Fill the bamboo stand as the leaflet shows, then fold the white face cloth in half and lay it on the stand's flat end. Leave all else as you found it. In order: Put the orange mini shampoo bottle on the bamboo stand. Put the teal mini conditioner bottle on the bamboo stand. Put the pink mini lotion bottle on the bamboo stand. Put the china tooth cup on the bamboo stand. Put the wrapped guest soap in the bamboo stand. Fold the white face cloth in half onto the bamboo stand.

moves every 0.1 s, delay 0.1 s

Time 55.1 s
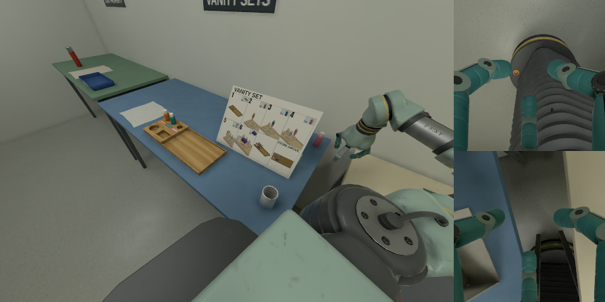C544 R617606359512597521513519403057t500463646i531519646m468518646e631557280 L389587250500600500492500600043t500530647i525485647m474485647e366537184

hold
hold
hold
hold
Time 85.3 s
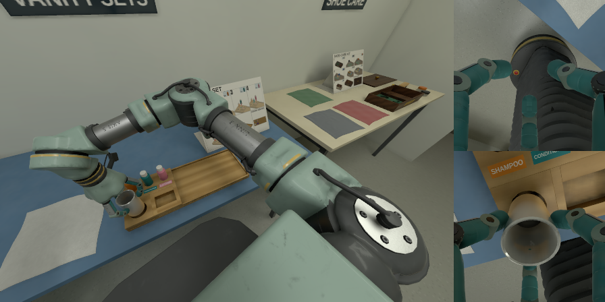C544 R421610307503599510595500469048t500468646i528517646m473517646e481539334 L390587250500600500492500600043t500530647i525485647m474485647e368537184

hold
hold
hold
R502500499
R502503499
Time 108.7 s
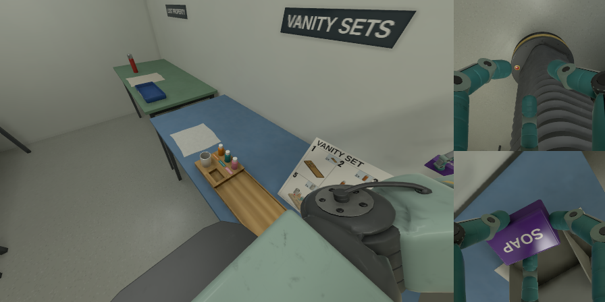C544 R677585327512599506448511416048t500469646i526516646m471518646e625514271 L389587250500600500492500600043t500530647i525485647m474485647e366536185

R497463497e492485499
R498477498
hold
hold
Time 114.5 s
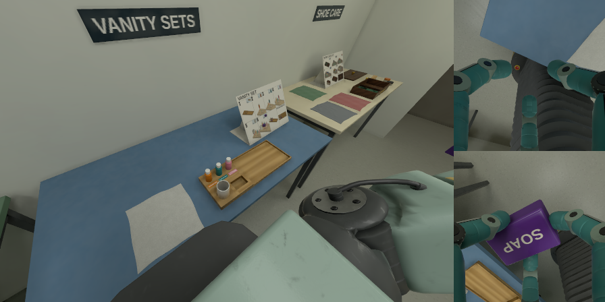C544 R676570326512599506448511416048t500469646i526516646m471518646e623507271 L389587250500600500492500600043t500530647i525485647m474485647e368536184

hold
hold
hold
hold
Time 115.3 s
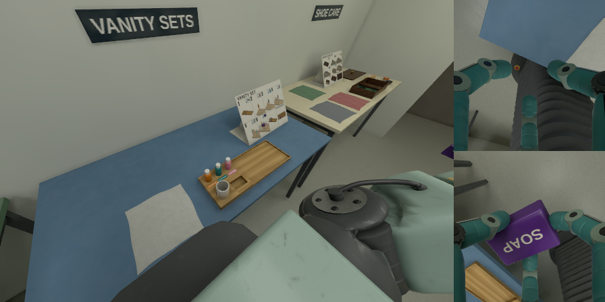C544 R675573327512599506450511414048t500469646i526516646m471518646e622508270 L389587250500600500492500600043t500530647i525485647m474485647e366536185

R474549503500486500500
R470555505501484500500
R467558506501483501500
R466558507501482501500e511527493
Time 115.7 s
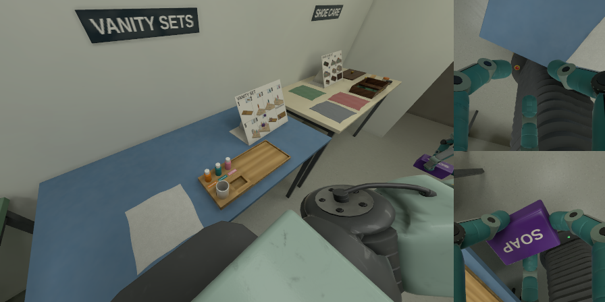C544 R666590328511599508464511407048t500469646i526516646m471518646e624512266 L389587250500600500492500600043t500530647i525485647m474485647e366536185

R463557508500481501500e510527497
R460554509500480500500
R455550512500480500500
R451545514501480500500
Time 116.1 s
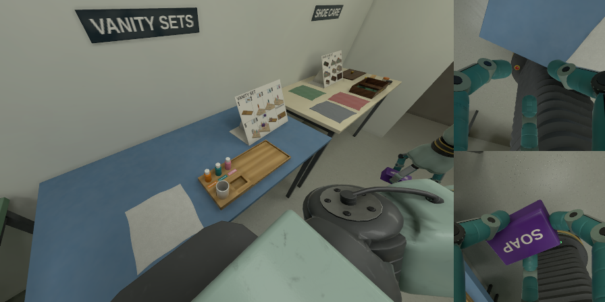C544 R653609331509599510485511402048t500469646i526516646m471518646e627521265 L389587250500600500492500600043t500530647i525485647m474485647e366536185

R446539517501480501500
R443533518500480501500e504516520
R440526520500480501500e502512526
R439520521500480500500e500510531
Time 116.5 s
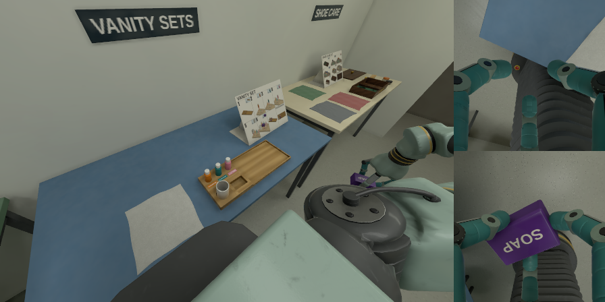C544 R636623337506599511508511401048t500469646i526516646m471518646e629526270 L389587250500600500492500600043t500530647i525485647m474485647e366536185

R437513523501480500500e498507534
R436508524500481501500e497507535
R435503524500482501500e496507536
R435501524500482501500e494509539
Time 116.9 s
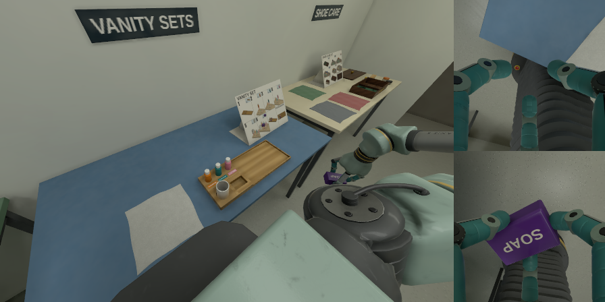C544 R614628345503599512531511405048t500469646i526516646m471518646e629529280 L389587250500600500492500600043t500530647i525485647m474485647e366536184

R435499522501482501500e492510540
R434498520501482501500e491512540
R433497517500482501500e489515542
R432497515500482500500e488518542
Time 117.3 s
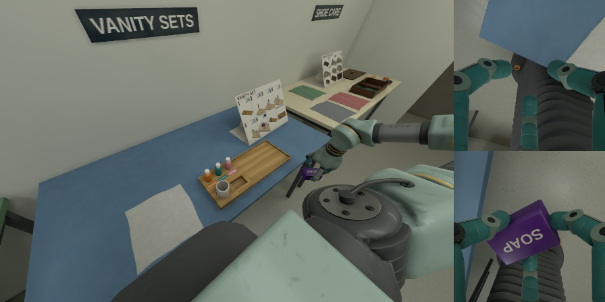C544 R592628353499599513550512414048t500469646i526516646m471518646e626532293 L389587250500600500492500600043t500530647i525485647m474485647e366536184

R431497511500482500500
R431497508500482500500
R431495504500482501500
R431495501501482501500
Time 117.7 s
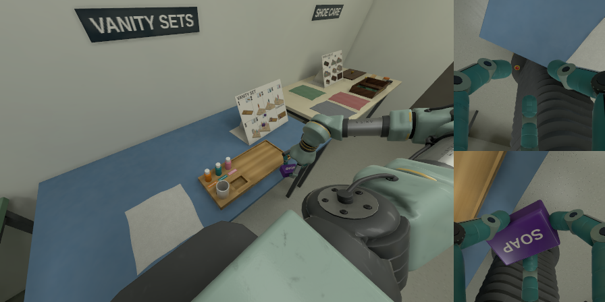C544 R569627356497599512567511426048t500469646i526516646m471518646e622538307 L389586250500600500492500600043t500530647i525485647m474485647e367536184

R430494498501482501500
R430494495500482501500
R430494493500482500500
R431494492500482500500
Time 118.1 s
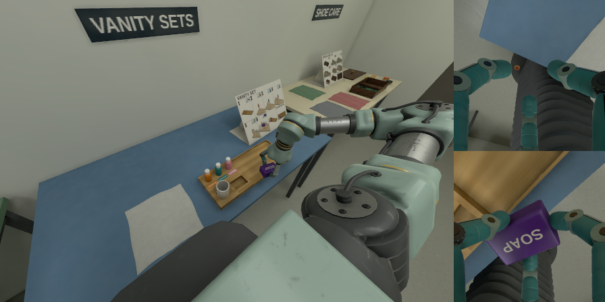C544 R546626356494599511580512442048t500469646i526516646m471518646e614547322 L389586250500600500492500600043t500530647i525485647m474485647e367536184

R431497492500483500500i486491495m518488492
R434502493500484501500e449529542
R446517494500487501500e455527533
R462530495501490501500
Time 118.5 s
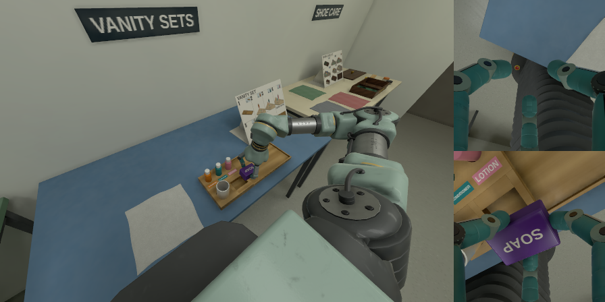C544 R523626353491599510590512459048t500469646i526516646m472518646e600558336 L389587250500600500492500600043t500530647i525485647m474485647e367536184

R480534496
R492528497
R499515499500499500500
R500506499
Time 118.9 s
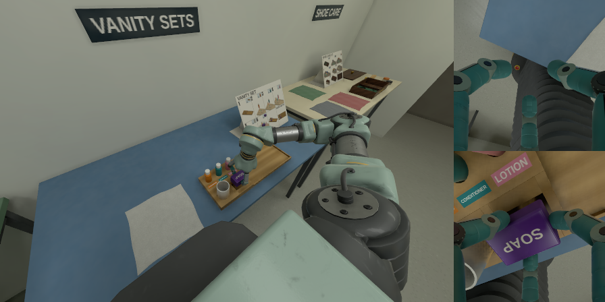C544 R516637352491599510593512465048t500469646i526516646m472518646e591565341 L389587250500600500492500600043t500530647i525485647m474485647e367536184

hold
R500499499
hold
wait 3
R501498500
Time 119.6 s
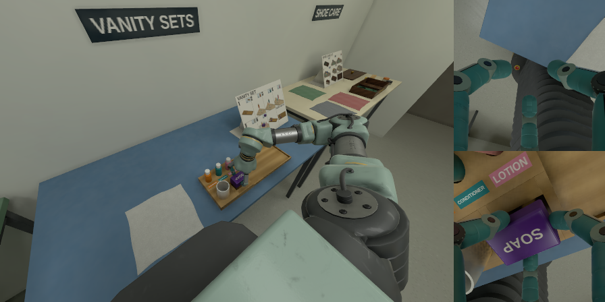C544 R516638352491599509593512465048t500469646i526516646m472518646e590566341 L389587250500600500492500600043t500530647i525485647m474485647e367536184

Ri485493495m517487493
hold
hold
R501499499
R501501499
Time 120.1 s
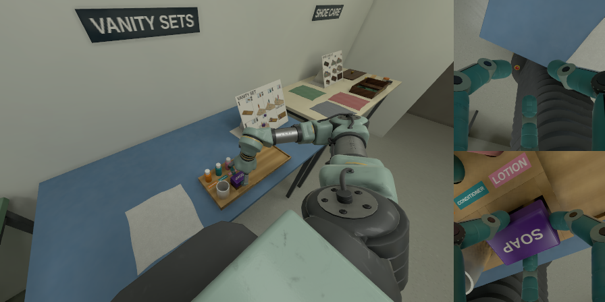C544 R516638353491599509593512465048t500469646i526516646m471518646e590566341 L389587250500600500492500600043t500530647i525485647m474485647e367536184

R501503498501501499500
R500505498
R500506498501501499500
R500506498
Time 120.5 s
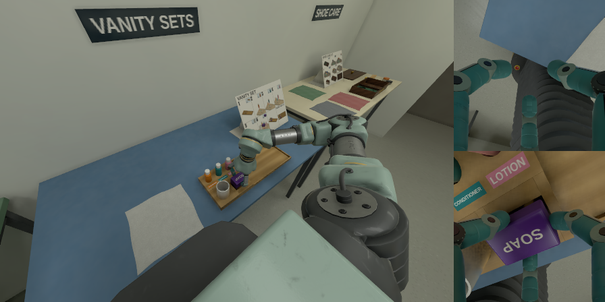C544 R516640353492599510593512464048t500469646i526516646m471518646e590567342 L389587250500600500492500600043t500530647i525485647m474485647e367536184

R501506499
R501506499
R501506499
R500506498
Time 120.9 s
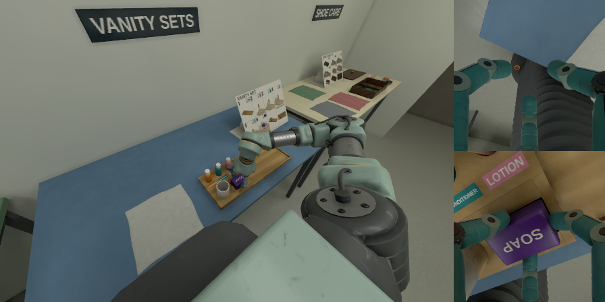C544 R516642352492599511593511464048t500469646i526516646m471518646e590568342 L389587250500600500492500600043t500530647i525485647m474485647e367536184

R500506499
R500506499
R501505499
hold
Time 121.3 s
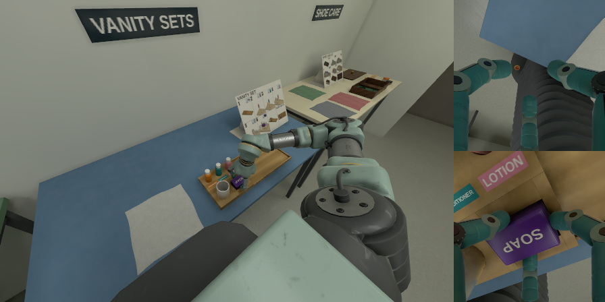C544 R516645352492599510593511464048t500469646i526516646m472518646e589569342 L389587250500600500492500600043t500530647i525485647m474485647e367536184

R501502499
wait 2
R501500499t500509497i491495497m511492496
R501498499t500502499i498499499m503498499
Rt500499500i501501500m499500500
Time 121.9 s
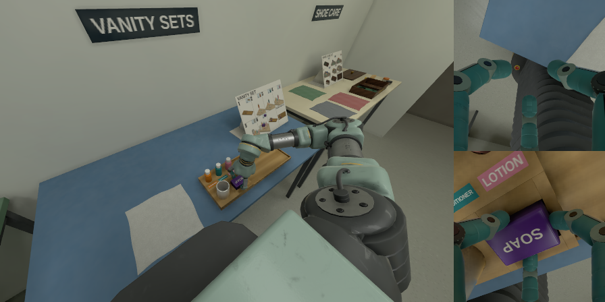C544 R516645353492599510593511464048t500468646i526516646m472518645e589569342 L389587250500600500492500600043t500530647i525485647m474485647e367536184

R501498499t500498500i502502500m498501500
Rt500497500i503502500m497502500
Rt500495500i505503500m495503500
Rt500487500i511506500m487507501
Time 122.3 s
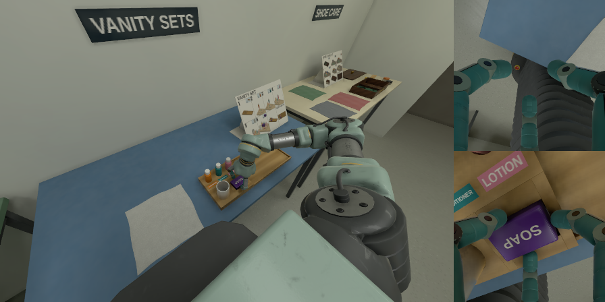C544 R516645352492599510593511464054t500465646i529517646m469519645e589569341 L389587250500600500492500600043t500530647i525485647m474485647e367536184

Rt500489500i510506500m489505501
Ri508504500m488505501
Rm490504501
R500499499t500501500 L501499500
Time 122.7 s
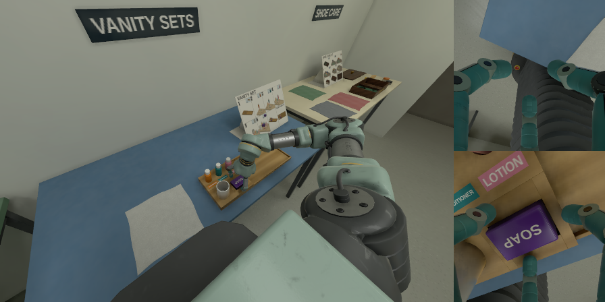C544 R516644353492599510593511464075t500453646i539523646m461523646e589569342 L389587250500600500492500600043t500530647i525485647m474485647e367536184

R500493499500500499500t500501500m492503501 L503502503
R499485498m493503501 L506506508
R496469497499501499500m498501500 L510513516
R490456495498502499500m505498500 L514520524
